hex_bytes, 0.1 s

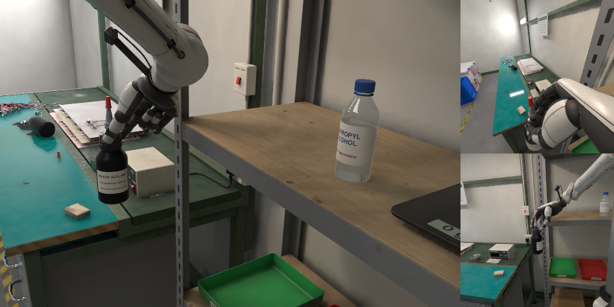R -239 297 879, -60 79 6, 10 0 99, 36, tips 21 37 176, 34 94 178, 9 94 177, -14 61 79, -31 59 72. Camera 625, 1 36 93, 100 -3 0

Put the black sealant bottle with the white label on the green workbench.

8098CA8D08088017FAD88800800800800800800800800800800800800800800800
